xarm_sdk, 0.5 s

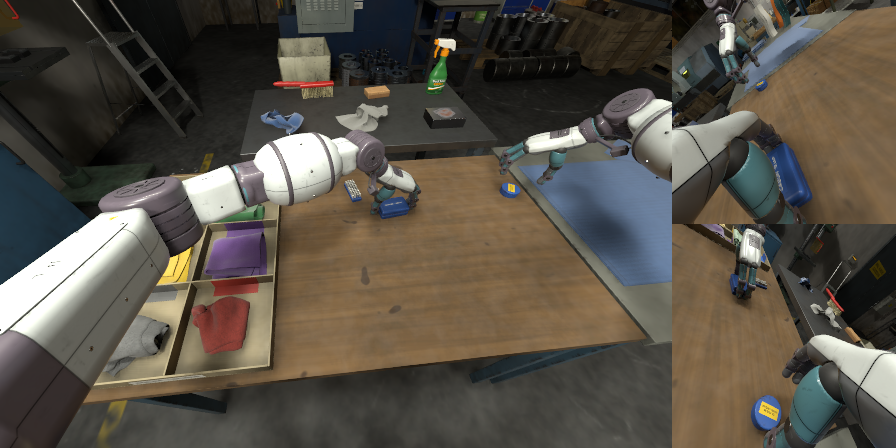R 775 -660 891, 7 -5 -100, 58 82 0, 86, tips 21 5 153, 29 111 155, 5 111 155. L 736 -239 825, 9 1 -100, -13 99 0, 101, tips 21 2 153, 30 -119 155, 6 -120 155. Base. Head -6 50. Camera 205 -8 1407, 63 -6 -77, -10 -100 0
right.set_servo_cartesian([774.7, -659.9, 891.0, 179.9, 4.9, 144.7])
right.set_gripper_position(611)
right.move_thumb(21.2, 5.2, 153.3)
right.move_index(29.4, 111.1, 154.6)
right.move_middle(5.5, 111.3, 154.7)
left.set_servo_cartesian([735.9, -239.4, 824.7, -179.8, 5.0, -172.6])
left.set_gripper_position(724)
left.move_thumb(21.5, 2.1, 153.5)
left.move_index(29.8, -119.4, 154.8)
left.move_middle(6.0, -120.1, 154.5)
base.move(0.0, 0.0, 0.0)
head.move(-5.7, 50.5)

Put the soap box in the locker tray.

right.set_servo_cartesian([774.7, -659.9, 890.9, 180.0, 4.8, 144.6])
right.set_gripper_position(613)
right.move_thumb(21.3, 4.8, 153.2)
right.move_index(29.3, 111.3, 154.6)
right.move_middle(5.5, 111.5, 154.7)
left.set_gripper_position(530)
left.move_thumb(21.6, -5.8, 153.5)
left.move_index(29.8, -112.3, 154.8)
left.move_middle(6.1, -111.8, 154.5)
